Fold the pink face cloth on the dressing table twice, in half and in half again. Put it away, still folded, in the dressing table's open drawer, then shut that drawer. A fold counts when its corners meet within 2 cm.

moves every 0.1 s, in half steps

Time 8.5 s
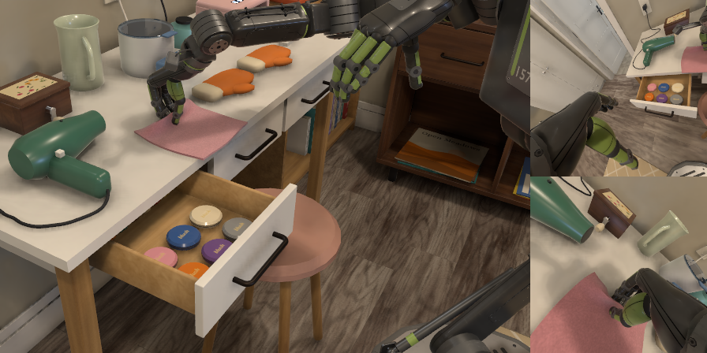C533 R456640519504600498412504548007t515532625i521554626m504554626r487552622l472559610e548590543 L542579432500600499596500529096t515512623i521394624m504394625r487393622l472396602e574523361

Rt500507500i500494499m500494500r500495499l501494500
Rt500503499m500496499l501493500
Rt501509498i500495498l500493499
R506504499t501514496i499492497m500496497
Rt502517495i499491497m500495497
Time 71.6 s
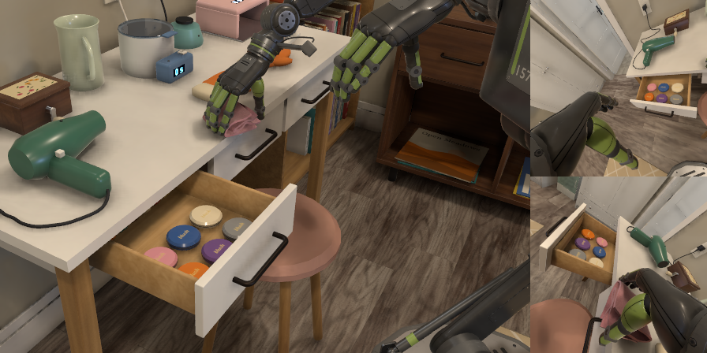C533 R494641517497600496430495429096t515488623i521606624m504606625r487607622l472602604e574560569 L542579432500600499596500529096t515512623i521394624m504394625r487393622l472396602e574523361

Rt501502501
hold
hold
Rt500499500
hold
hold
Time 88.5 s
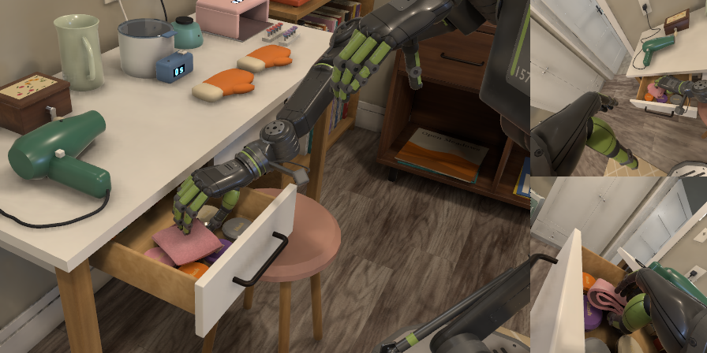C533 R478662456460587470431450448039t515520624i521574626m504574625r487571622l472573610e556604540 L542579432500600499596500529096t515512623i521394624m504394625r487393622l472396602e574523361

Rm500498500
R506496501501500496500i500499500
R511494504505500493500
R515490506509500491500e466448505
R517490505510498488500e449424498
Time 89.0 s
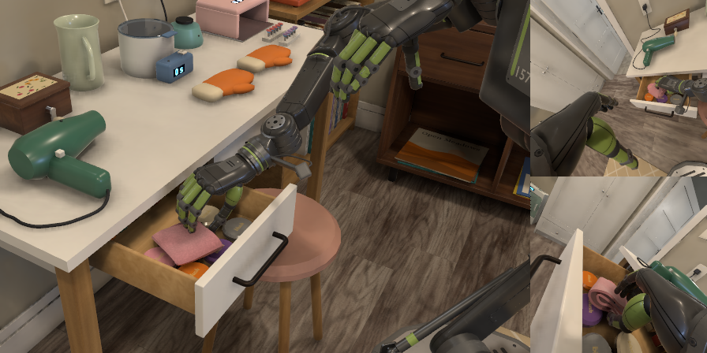C533 R480661457465590474428456446037t515521624i521573626m504573625r488573622l472575609e552598542 L542579432500600499596500529096t515512623i521394624m504394625r487393622l472396602e574523361

R516474512509500491500e449408500
R518454513e462406506
R522436513500500500500e482418515
R524422508495498505500e504440528
R527416504490500512500
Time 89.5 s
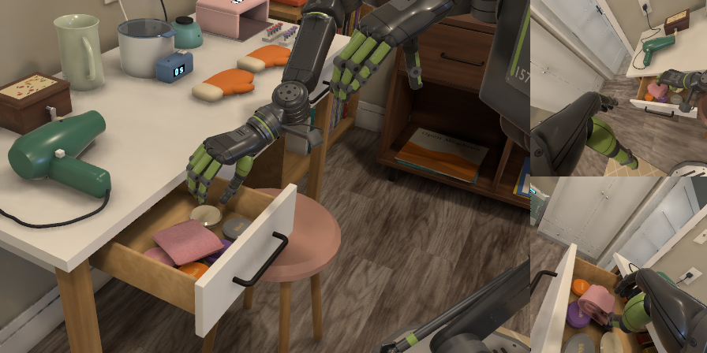C533 R484648461466591474427458446037t515521624i521573626m504573625r488573622l472575609e546576546 L542579432500600499596500529096t515512623i521394624m504394625r487393622l472396602e574523361

R530418497487500518500
R523440494490498516500
R512474496495498509500
R503494495498500502500
hold
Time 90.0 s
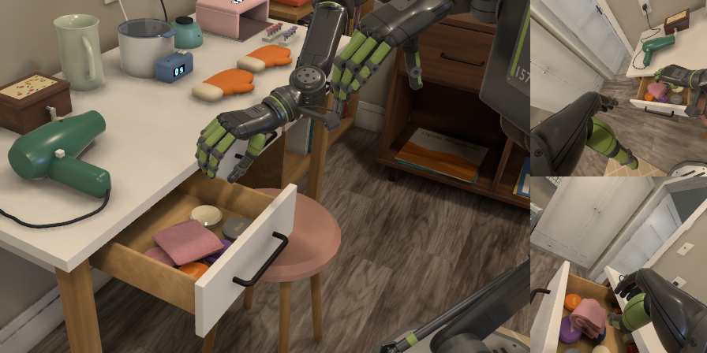C533 R488636461458585468432447449037t515521624i521573626m504573625r488573622l472575609e551574552 L542579432500600499596500529096t515512623i521394624m504394625r487393622l472396602e574523361

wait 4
R504498497
hold
hold
R507500495t500501500i500498500m500499500r500498500l500499500
R523504480498502502500t500512500i500487500m500488500r500487500l500488500
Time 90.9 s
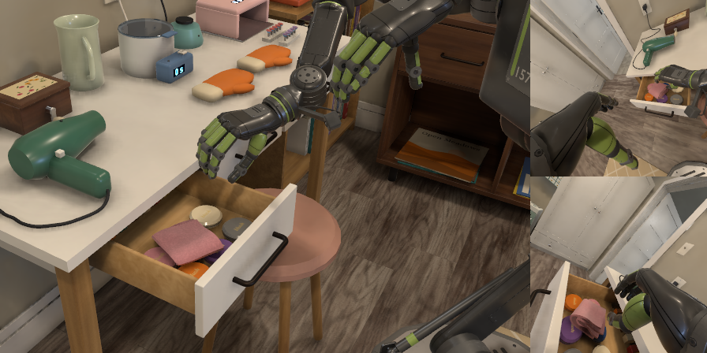C533 R489635460457585468432447449035t515522624i521571626m504572625r488571622l472574609e551574552 L542579432500600499596500529096t515512623i521394624m504394625r487393622l472396602e574523361

R543508463
R564510443497504505500t500511500i500493500m500489500r500494499l500492500
R580514430497506507500t500504500i500496500r500497499l500496500
R589516423495506507500t500501499i500497499m500499499r500499500
R589516423495506507500t501509497i500493498m500498499
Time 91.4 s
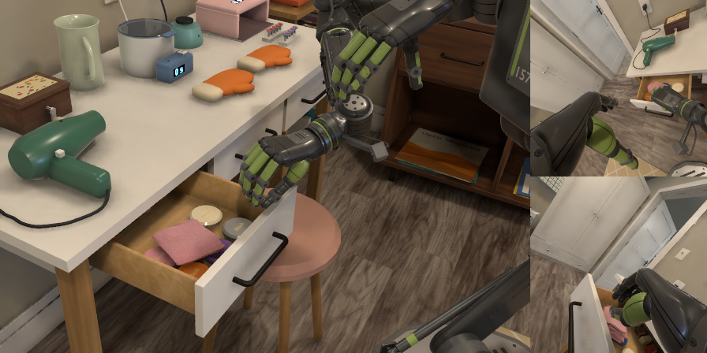C533 R508639444452582467432442454010t515534624i521559625m504559625r488560622l472562609e546584542 L542579432500600499596500529096t515512623i521394624m504394625r487393622l472396602e574523361

R587518425497506507500t500501500i500500499m499500500
R582526430497506507500i500502501m500500501
R561556448497504505500i500503501
R535586468498502502500e510550464
R509602491e513534482
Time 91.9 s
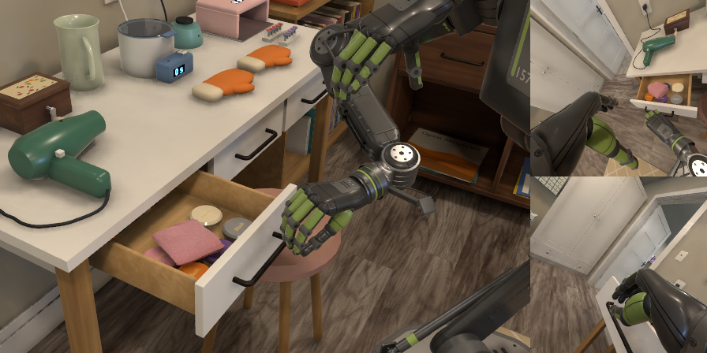C533 R523653431448579467433439458009t515535624i521559625m504559626r488560622l472562609e544603525 L542579432500600499596500529096t515512623i521394624m504394625r487393622l472396602e574523361

R487600506500502502500e515524494
R463576522500512500500
R444544529500522500500
R433518535500526500500
R424508543502528500500
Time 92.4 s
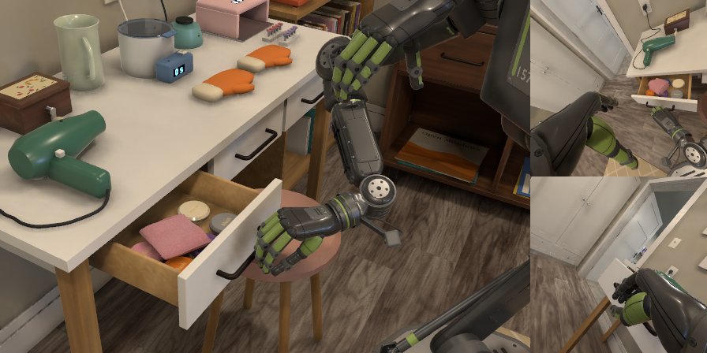C533 R509667438443579476428438469009t515535624i521559625m504559626r488559621l472562609e547608522 L542579432500600499596500529096t515512623i521394624m504394625r487393622l472396602e574523361

R423502541500530500500
R423500539500530502500r499503501e489488498
R429500536501530504500e490492489
R433498535500532510500e493502483
R436500530500532512500r498505501l501498500
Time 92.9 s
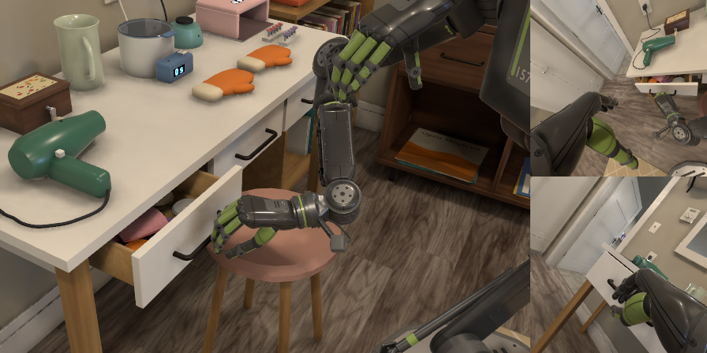C533 R489667448435576492425435491010t515535624i521559625m504559626r488557621l472562609e546608519 L542579432500600499596500529096t515512623i521394624m504394625r487393622l472396602e574523361

R436500529500532512500
R440500528500530512500r499506502
R445500525500524510500r499506502e508518474
R460500518501514506500r499506502l499501500e508512487
R476500512
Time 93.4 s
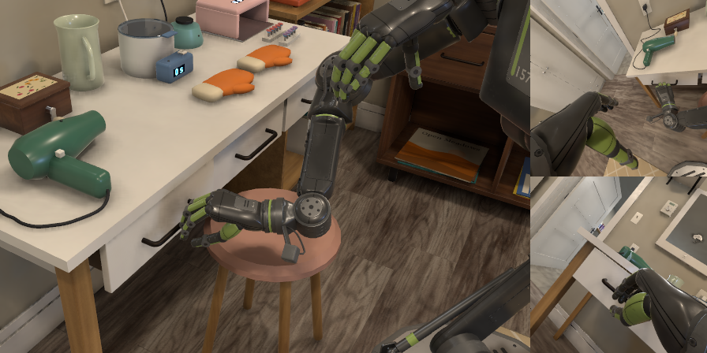C533 R474667455430571507429429506010t515535624i521559625m504559626r487560621l473562609e547612513 L542579432500600499596500529096t515512623i521394624m504394625r487393622l472396602e574523361

R483500509r500504502
R483500509
R489500506
hold
hold
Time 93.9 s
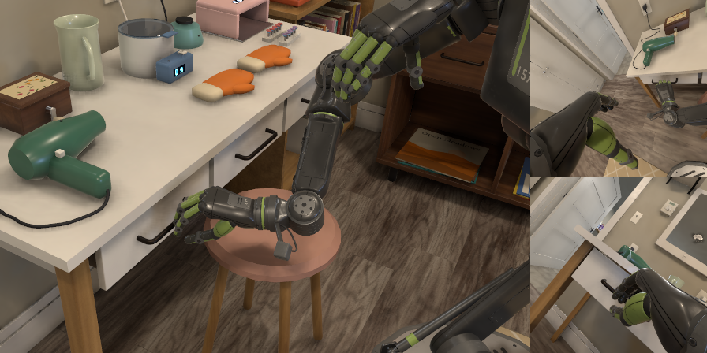C533 R472667457429570507430429506010t515535624i521559625m504559626r488558621l472562609e547611513 L542579432500600499596500529096t515512623i521394624m504394625r487393622l472396602e574523361

R510500496500496498500t500494500i500506500m500506500r500514502l500506500
R521496491499494496500t500485500i500515500m500514500r500522501l500510500
R533490480499490494500m500514500r500521500l500510500
R545488475499488494500r500517499l500509500
R550486474499486494500t500496500r500501499
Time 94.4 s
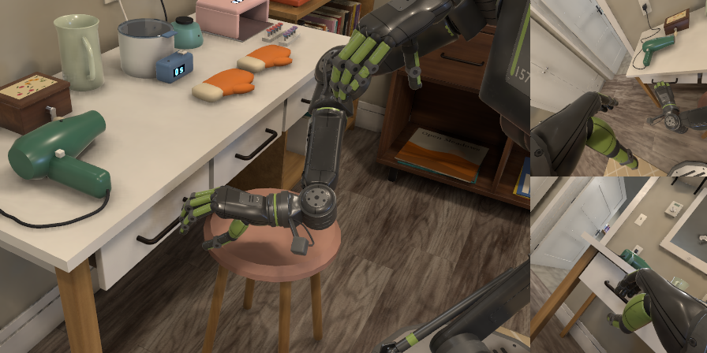C533 R479665453432573502427432502038t515520624i521574625m504574626r488583622l472575610e547611516 L542579432500600499596500529096t515512623i521394624m504394625r487393622l472396602e574523361

R550486474501486494500r500495500
R549488474501488494500r500493500e494488515
R545490475499490494500r500496500
R528492483499494496500
hold
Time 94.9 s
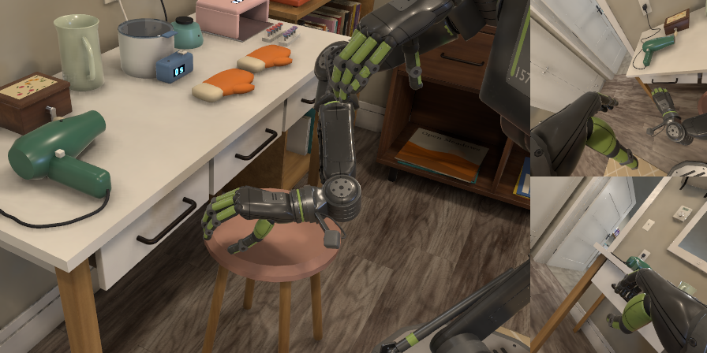C533 R489662448436577496424436495040t515519624i521574625m504574626r488575621l472576610e547610519 L542579432500600499596500529096t515512623i521394624m504394625r487393622l472396602e574523361

hold
hold
hold
hold
hold
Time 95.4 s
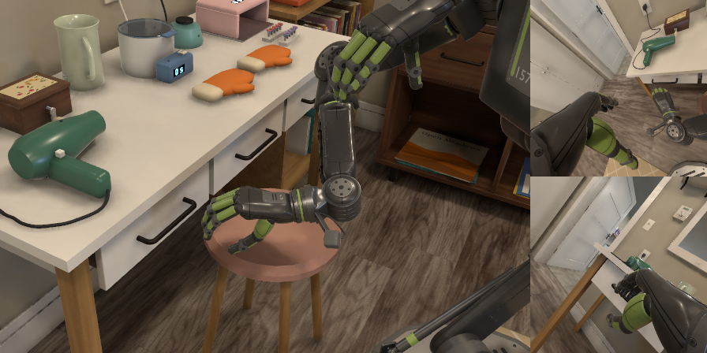C533 R489662448436577496423436495040t515519624i521574625m504574626r488575621l472576610e547610519 L542579432500600499596500529096t515512623i521394624m504394625r487393622l472396602e574523361

hold
hold
hold
hold
hold
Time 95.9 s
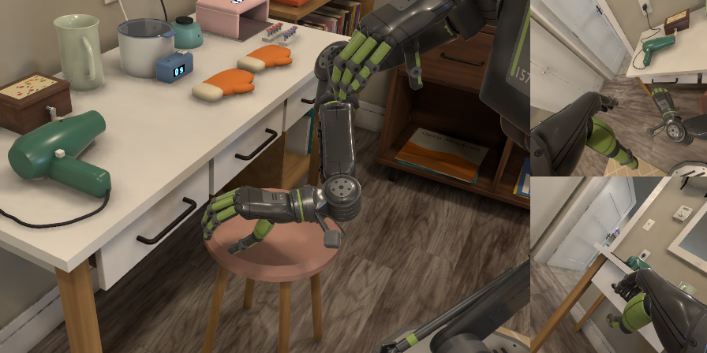C533 R489662448436577496423436495040t515519624i521574625m504574626r488575621l472576610e547609519 L542579432500600499596500529096t515512623i521394624m504394625r487393622l472396602e574523361

done
